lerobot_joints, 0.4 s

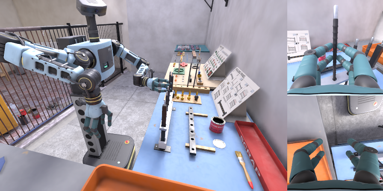R joints 43 126 -58 130 105 -68 -71, 272 -459 222, 0 1 -100, 18 98 0, 59, tips 19 -38 131, 19 37 131, -19 37 131, -19 -37 131. L joints 57 13 -88 102 148 65 0, 536 -122 278, 92 -39 -1, -39 -92 2, 7, tips 19 12 130, 19 -12 131, -19 -12 131, -19 11 132. Torso joints 691. Base. Camera 557 -865 618, -20 86 -47, 98 21 -3
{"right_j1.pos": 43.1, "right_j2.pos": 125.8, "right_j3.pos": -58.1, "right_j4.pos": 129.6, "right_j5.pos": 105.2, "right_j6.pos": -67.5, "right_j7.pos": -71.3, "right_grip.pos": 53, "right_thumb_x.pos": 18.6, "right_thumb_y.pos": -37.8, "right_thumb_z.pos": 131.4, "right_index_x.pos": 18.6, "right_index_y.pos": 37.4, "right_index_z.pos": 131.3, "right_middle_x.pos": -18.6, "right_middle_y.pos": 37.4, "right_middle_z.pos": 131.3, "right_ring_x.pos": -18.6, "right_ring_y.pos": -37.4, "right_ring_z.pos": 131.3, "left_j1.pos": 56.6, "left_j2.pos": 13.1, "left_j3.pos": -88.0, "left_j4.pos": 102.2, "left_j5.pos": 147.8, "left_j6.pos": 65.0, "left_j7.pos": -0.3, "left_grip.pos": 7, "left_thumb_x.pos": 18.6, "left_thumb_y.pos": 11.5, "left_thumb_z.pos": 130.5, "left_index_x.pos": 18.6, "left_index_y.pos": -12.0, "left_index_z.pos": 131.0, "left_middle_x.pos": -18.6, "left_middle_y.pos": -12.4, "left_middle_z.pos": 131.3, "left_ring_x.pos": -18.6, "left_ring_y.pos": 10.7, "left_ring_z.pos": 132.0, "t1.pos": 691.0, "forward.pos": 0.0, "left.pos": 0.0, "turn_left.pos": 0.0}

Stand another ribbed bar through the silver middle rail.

{"right_j1.pos": 43.1, "right_j2.pos": 125.7, "right_j3.pos": -58.2, "right_j4.pos": 129.6, "right_j5.pos": 105.1, "right_j6.pos": -67.4, "right_j7.pos": -71.2, "right_grip.pos": 53, "right_thumb_x.pos": 18.6, "right_thumb_y.pos": -38.0, "right_thumb_z.pos": 131.4, "right_index_x.pos": 18.6, "right_index_y.pos": 37.8, "right_index_z.pos": 131.3, "right_middle_x.pos": -18.6, "right_middle_y.pos": 37.8, "right_middle_z.pos": 131.3, "right_ring_x.pos": -18.6, "right_ring_y.pos": -37.8, "right_ring_z.pos": 131.3, "left_j1.pos": 52.3, "left_j2.pos": 12.1, "left_j3.pos": -91.7, "left_j4.pos": 95.3, "left_j5.pos": 139.8, "left_j6.pos": 62.4, "left_j7.pos": 7.1, "left_grip.pos": 0, "left_thumb_x.pos": 18.6, "left_thumb_y.pos": 8.9, "left_thumb_z.pos": 129.5, "left_index_x.pos": 18.6, "left_index_y.pos": -6.4, "left_index_z.pos": 128.9, "left_middle_x.pos": -18.6, "left_middle_y.pos": -6.3, "left_middle_z.pos": 129.0, "left_ring_x.pos": -18.6, "left_ring_y.pos": 3.2, "left_ring_z.pos": 129.1, "t1.pos": 691.9, "forward.pos": -0.1, "left.pos": 0.0, "turn_left.pos": 0.0}
